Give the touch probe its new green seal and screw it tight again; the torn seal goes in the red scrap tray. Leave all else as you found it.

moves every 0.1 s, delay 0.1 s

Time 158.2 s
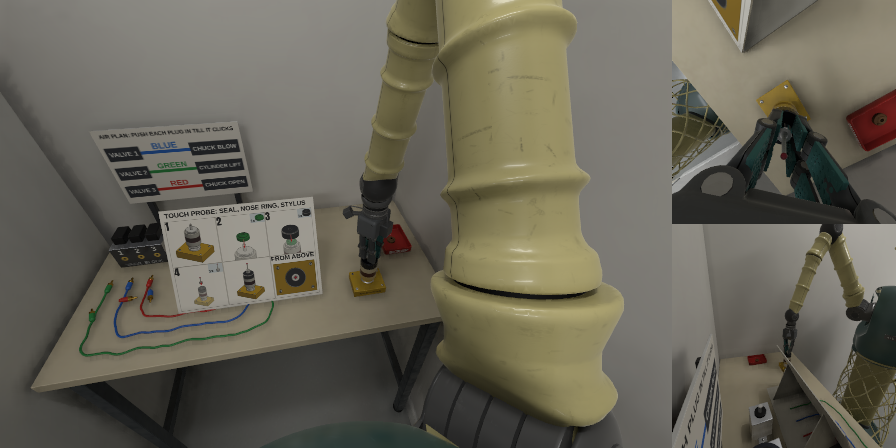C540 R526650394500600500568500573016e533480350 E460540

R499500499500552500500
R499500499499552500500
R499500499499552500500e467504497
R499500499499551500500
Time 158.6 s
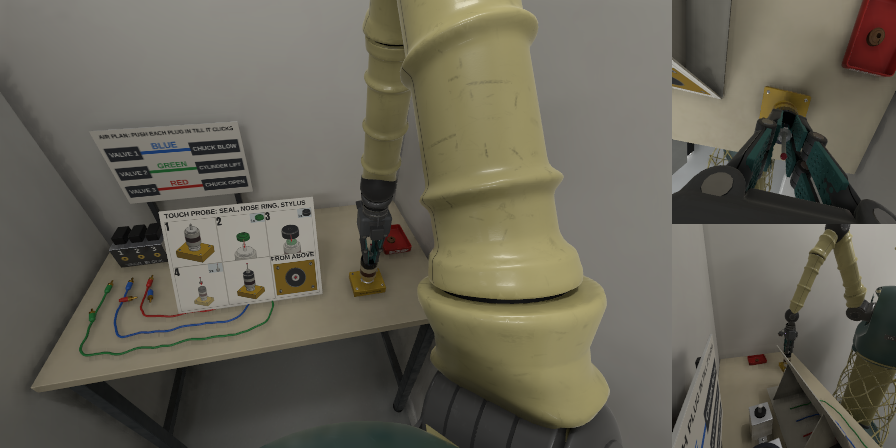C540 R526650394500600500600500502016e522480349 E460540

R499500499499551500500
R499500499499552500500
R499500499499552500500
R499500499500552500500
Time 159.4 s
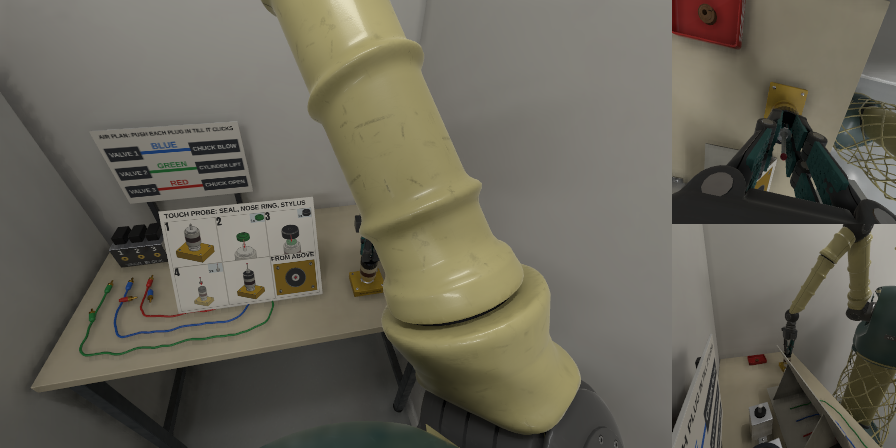C540 R526650393500600500502500400016e490488344 E460540

R499501499499551500500
R499501500499552500500e460525494
R499501500499552500500
R499501500499552500500
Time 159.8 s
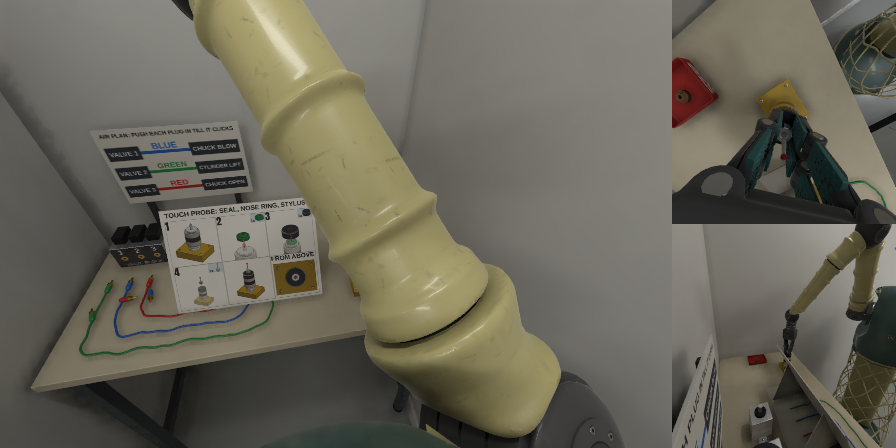C540 R526650394500600500431500428016e473497341 E460540

R499501500499552500500e472522495
R499501500499552500500
R499501500499548500500e479520497
R499501500500530501500
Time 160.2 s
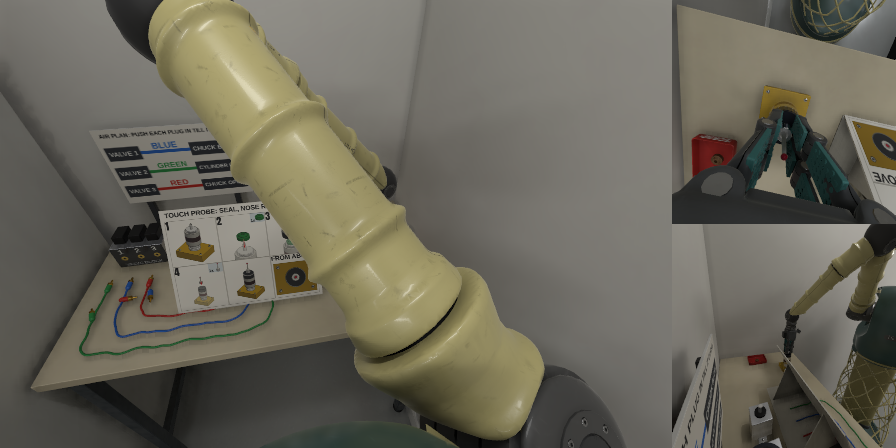C540 R526650394500600500400500497016e461506339 E460540

R499501500500511500500
hold
hold
R499500500500500500500
hold
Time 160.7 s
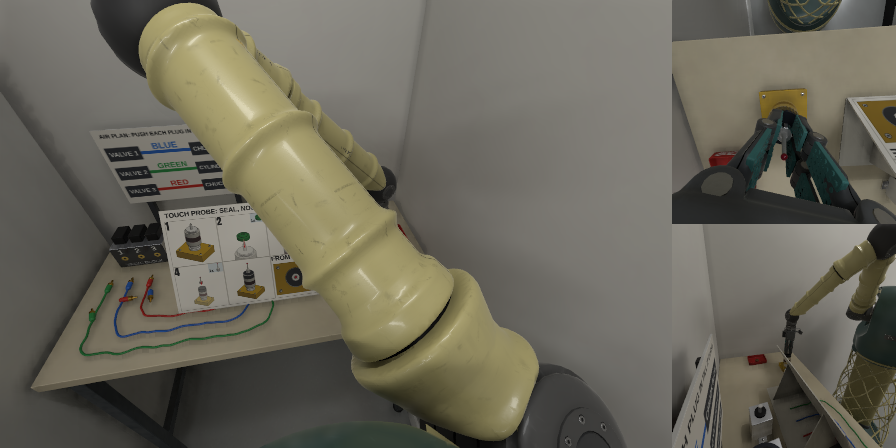C540 R526650394501600500401501516016e457510338 E460540

hold
hold
R499500500500497500514
R499501500500492501513
R499500500500475500500
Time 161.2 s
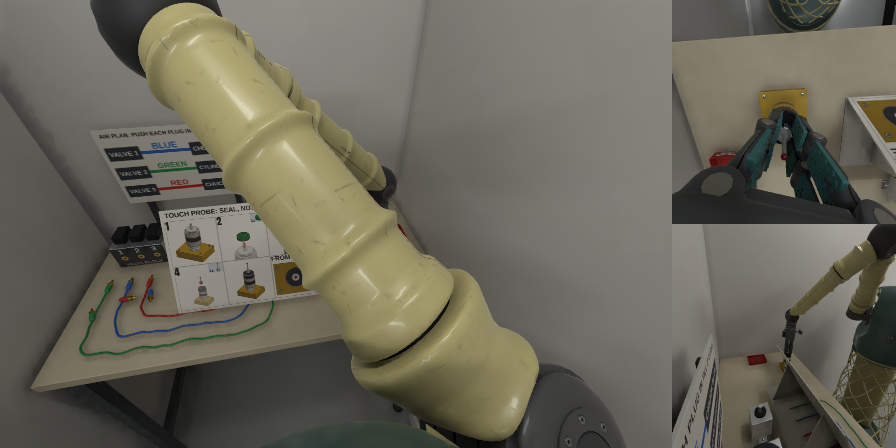C540 R526650394501600501401500516017e457509338 E460540

R501499499500458500500e516486504
R501499499500449500500
R500500499500448500500
R500500500500449500500
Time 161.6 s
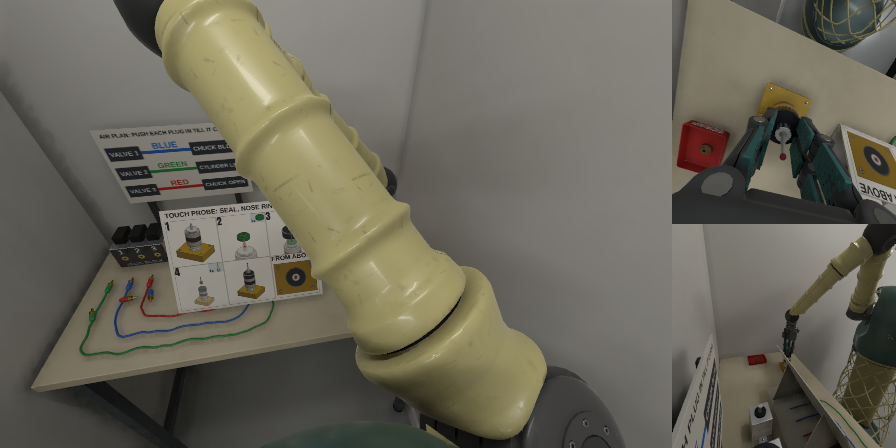C540 R526650394500600500407500462029e464504340 E460540

R500499500500448500500
R500499500500448500500e531480505
R500499499501448500500
R500499499501449500500
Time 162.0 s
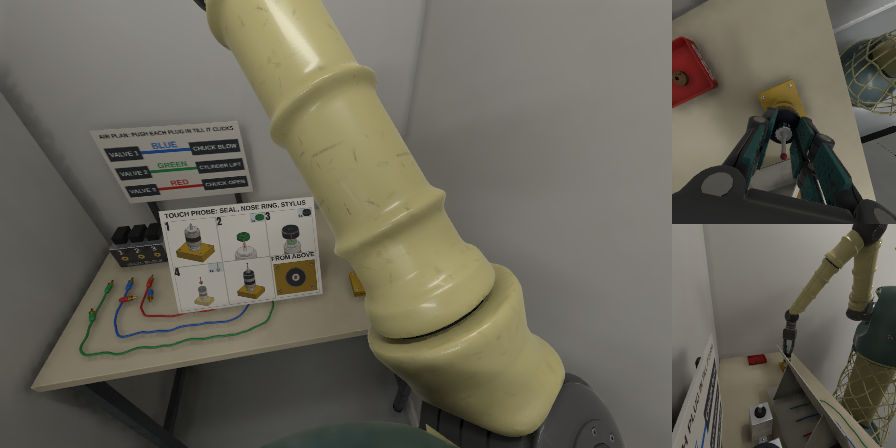C540 R526650394500600500461500408029e478494343 E460540

R500499500500449500500
R500500500500449500500
R499500500500448500500
R500500499500448500500
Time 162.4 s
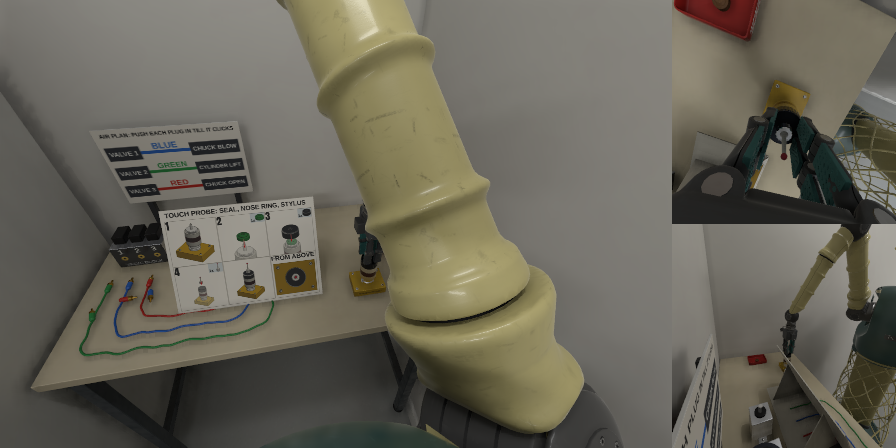C540 R526650394500600500537500407029e496486345 E460540

R500499499501449500500
R500499500501449500500e531492504
R500499500500449500500
R499500500500449500500
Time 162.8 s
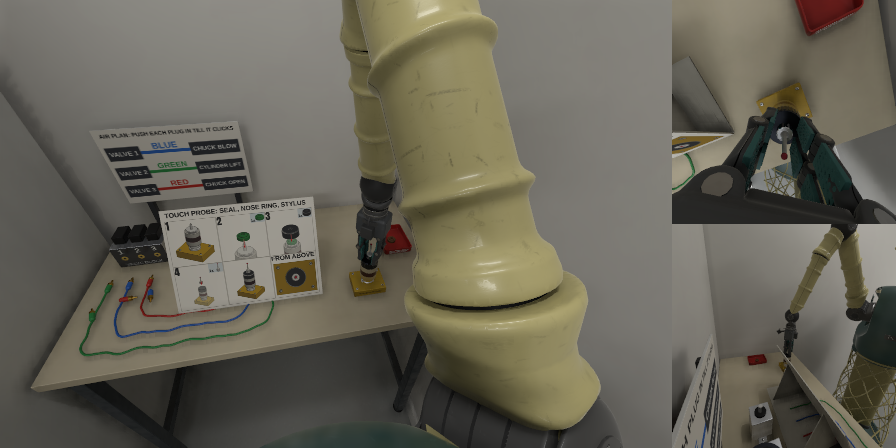C540 R526650394500600500592500460029e511482348 E460540

R499500499500449500500
R500499499501448500500
R500499499501448500500
R500500500500449500500
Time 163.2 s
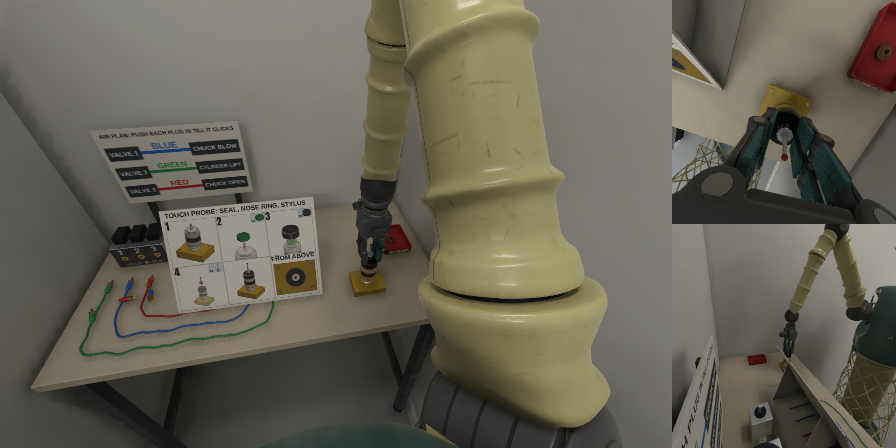C540 R526650394500600500593500536029e524480349 E460540

R500500500500449500500
R500500500500448500500
R500499500501449500500
R500499499501449500500
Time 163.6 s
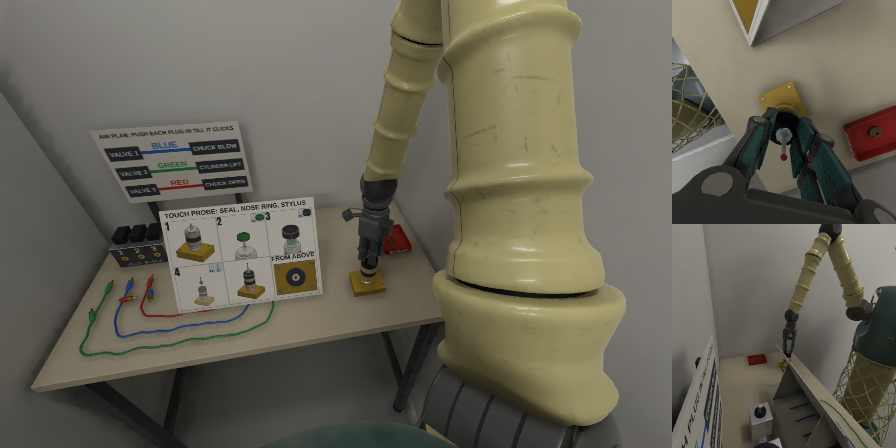C540 R526650394500600500540500592029e537480351 E460540

R499499499500453500471
R500500500500470500500
R500500500500488500500
hold
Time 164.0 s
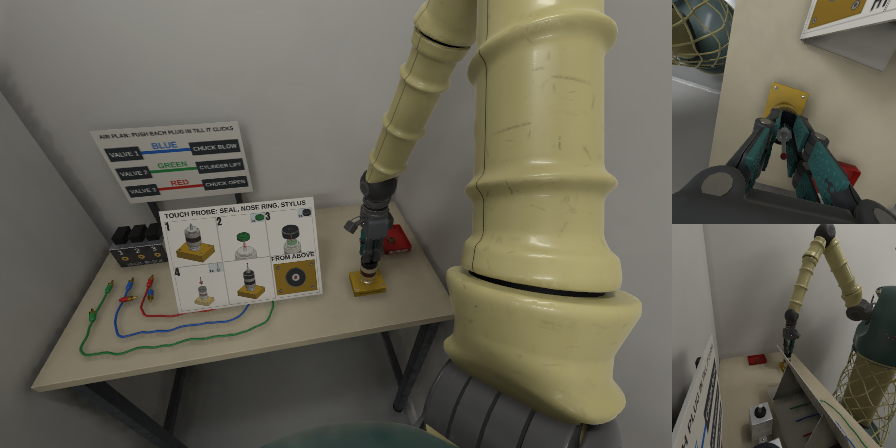C540 R526650394500600500477500597016e547481352 E460540

R499500500500504500500
R499500500500523500500
R499500499500542500500
R499500499500550499500
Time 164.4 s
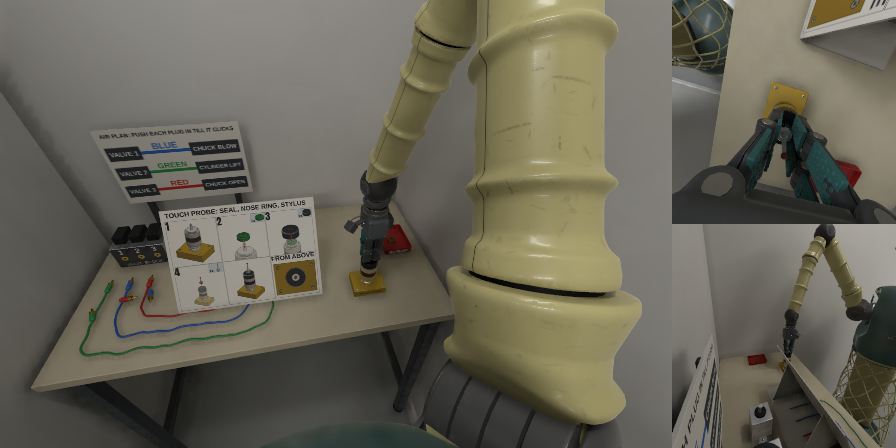C540 R526650394500600500488500599015e546481352 E460540

R499500499500552499500
R499500499500552500500
R499500499499552500500e468501497
R499500499499551500500
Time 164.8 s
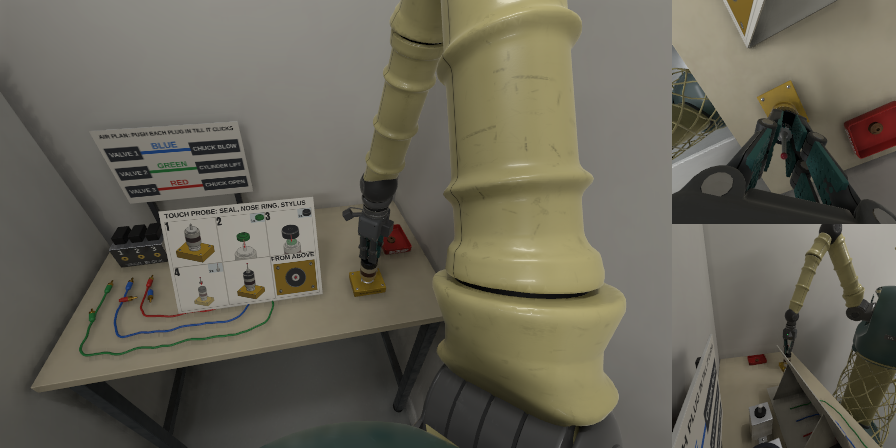C540 R526650394500600500561500580015e534480350 E460540

R499500499499551499500
R499501499499551500500
R499501499499552500500
R499501499499552500500
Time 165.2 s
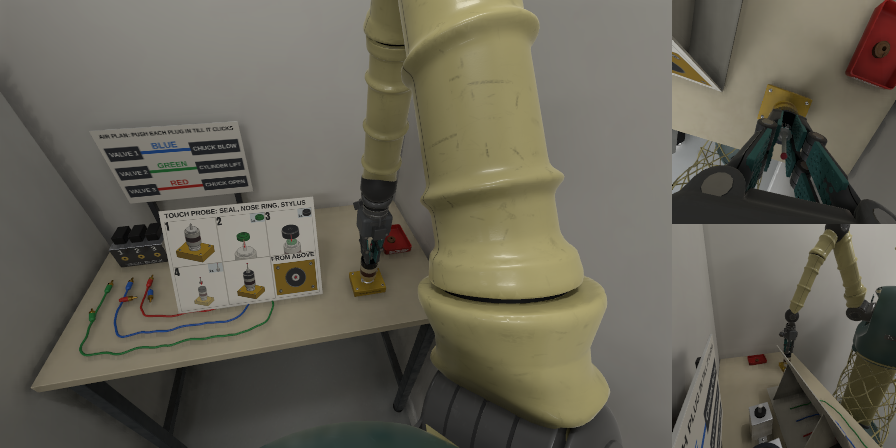C540 R526650394500600500599500514015e521480349 E460540

R499501499499551500500
R499501499499551500500
R499501499499551500500
R499501499499552500500
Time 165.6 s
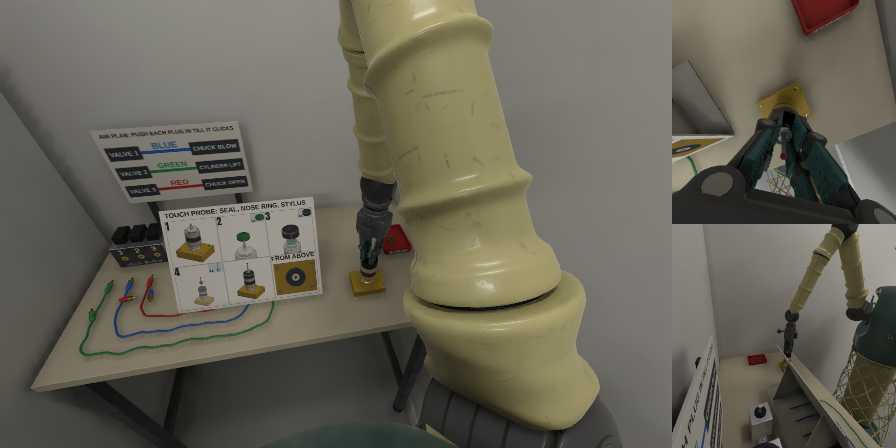C540 R526650394500600501580500441015e507483347 E460540

R499501499499551500500e455516494
R499501499499552500500
R499501499499552500500
R499501499499551500500
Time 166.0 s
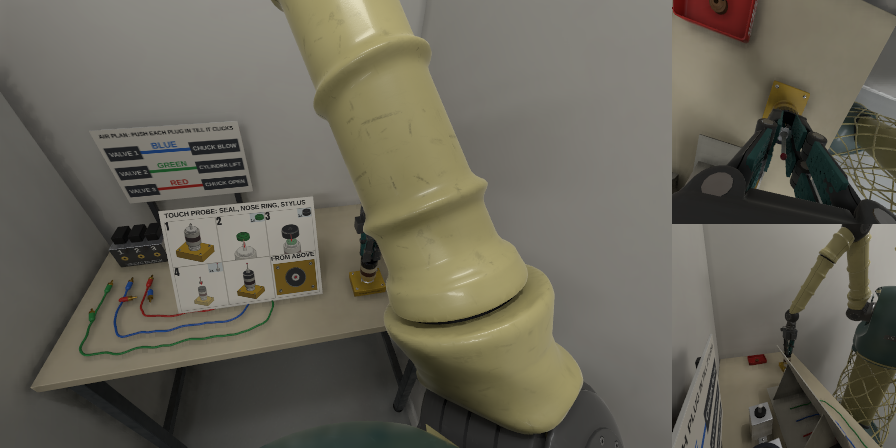C540 R526650394500600500515500401015e490488344 E460540

R499501499499551500500
R499501500499551500500e460525494
R499501500499550500500
R499501500499540500500
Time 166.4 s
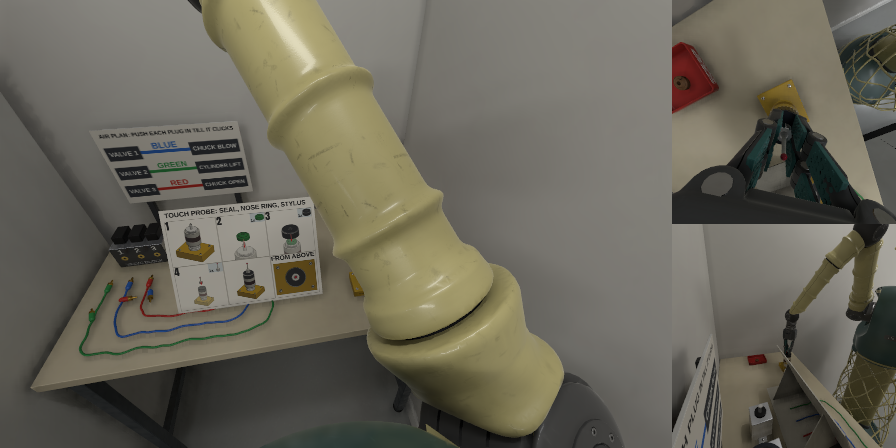C540 R526650394500600500441500419015e473497341 E460540

R499501499499529500500
R499501499499524500500e485512498
R499501499499524500500
R499501499499524500500
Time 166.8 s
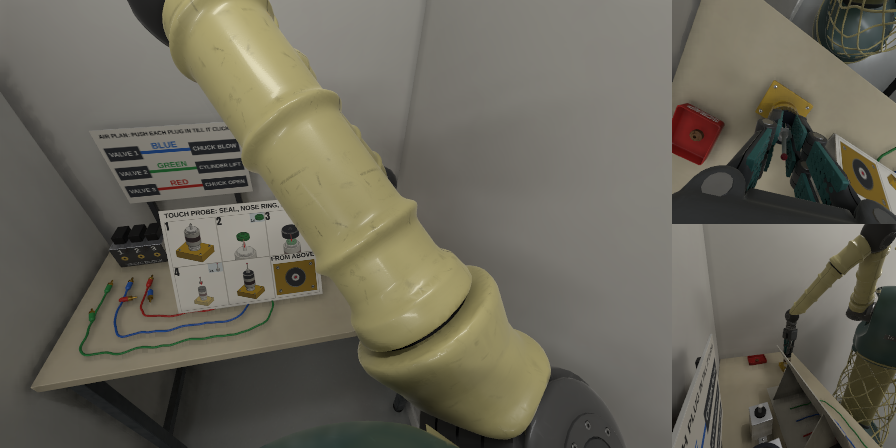C540 R526650393500600500409500458015e464503340 E460540

R499501499499522500500e490510499
R499501499500513500500
R499501499500505500500
hold
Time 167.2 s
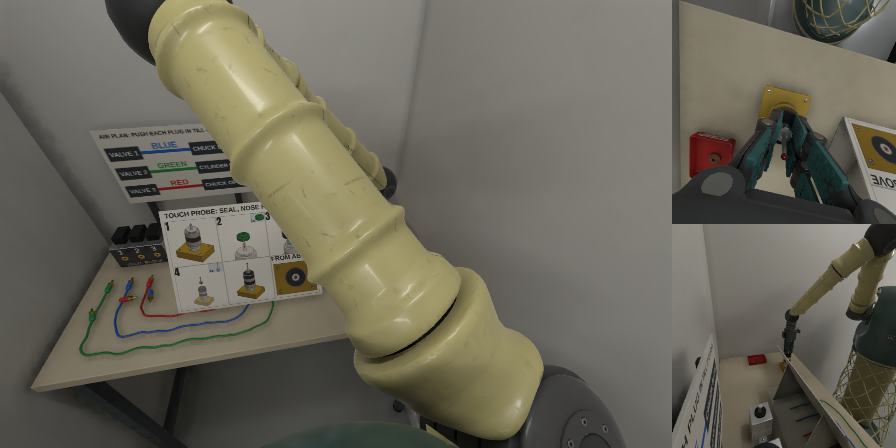C540 R526650393500600500401501486015e460507339 E460540

hold
R500500500500500500500
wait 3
R500500500500500500528
R499500500
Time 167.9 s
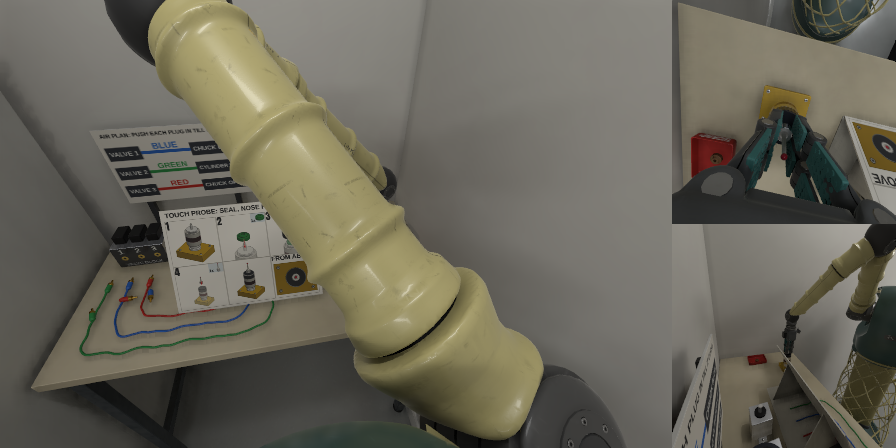C540 R526650394501600500401501487015e461507339 E460540

hold
hold
hold
hold
R500499499
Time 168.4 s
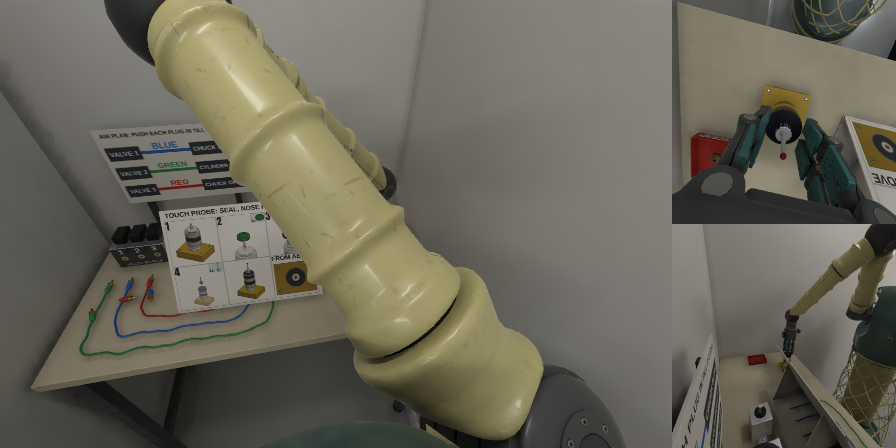C540 R526650394501600500401501487043e460507339 E460540

R500493499
R500485499
R500472499500495501500
R499462499499487501540e501479478
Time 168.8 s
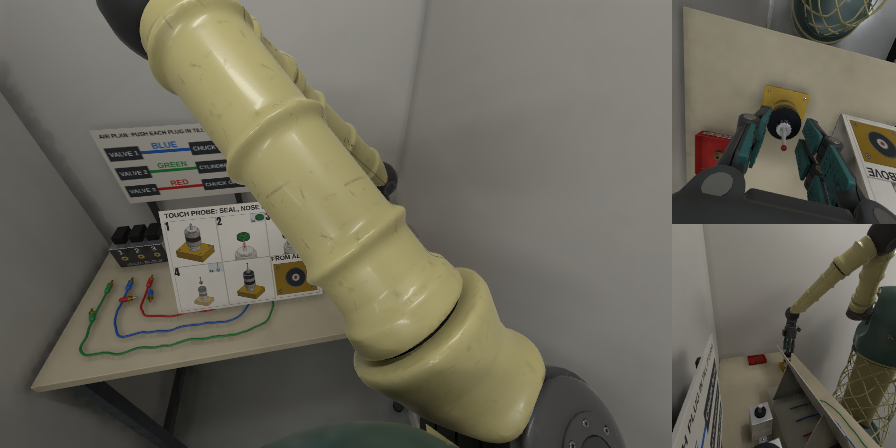C540 R526646393500600500401500486043e460505337 E460540

R499457497500474500540
R499458493500461499540
R499465485500455500540
R498477476500454500528
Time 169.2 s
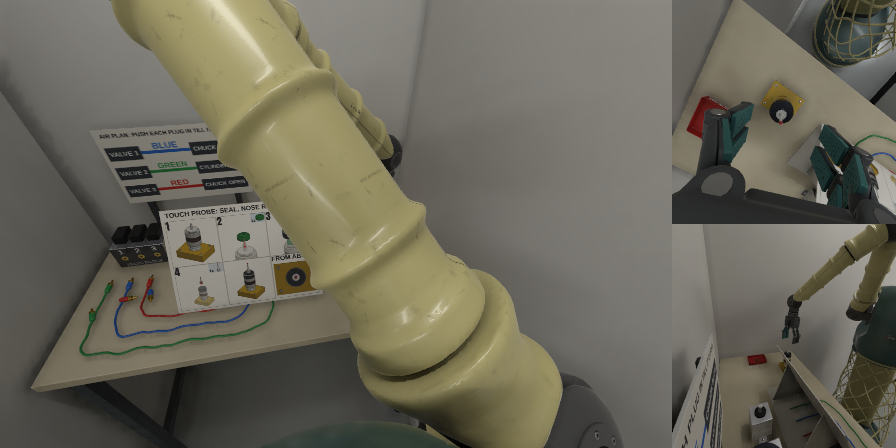C540 R526628392500600501417500444087e464493326 E460540

R498488476500459500500e521472477
R498494481500467500500e518480485
R498498490499480499500e512488493
R499499497e505495498
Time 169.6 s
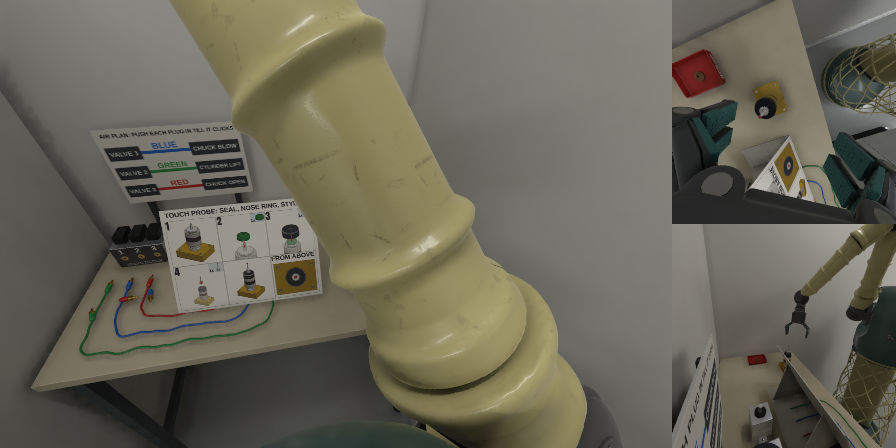C540 R525623383500600501460501408112e474479316 E460540

Re500500501
hold
hold
hold
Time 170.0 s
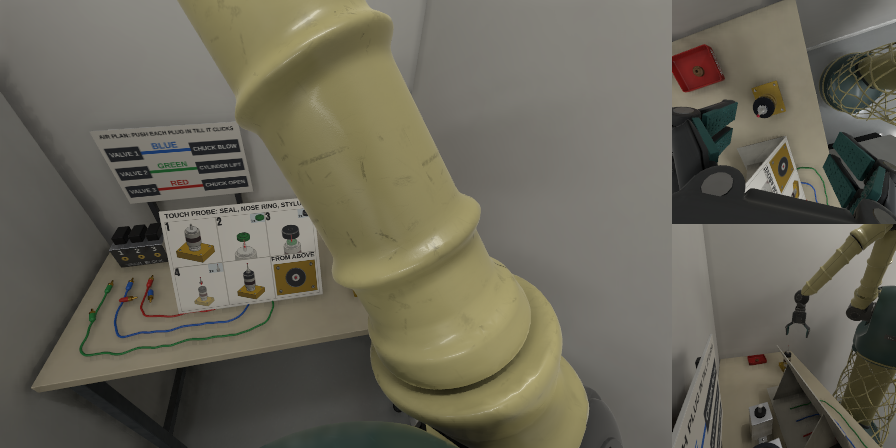C540 R525623382500600500462500408112e475478315 E460540

hold
hold
hold
hold
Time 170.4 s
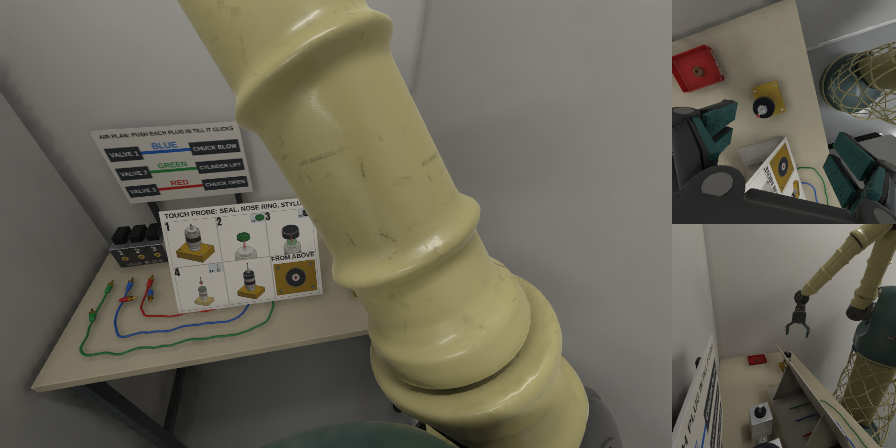C540 R525623382500600500462500408112e475478315 E460540

hold
hold
hold
hold
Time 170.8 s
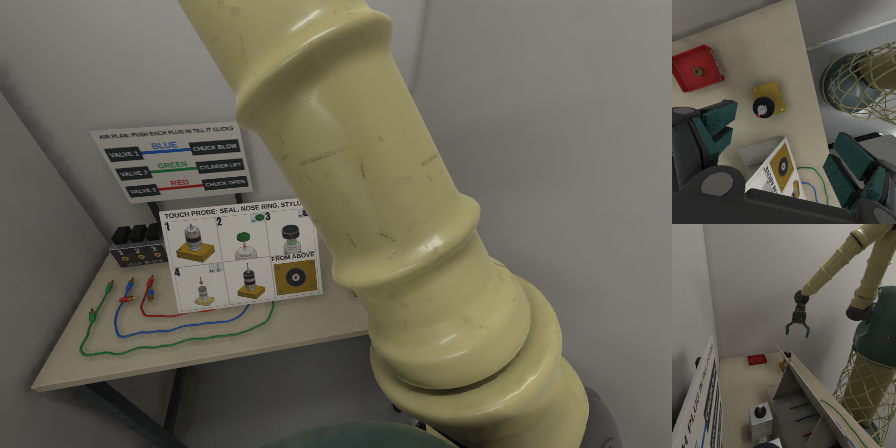C540 R525623382500600500462500408112e475478315 E460540

done
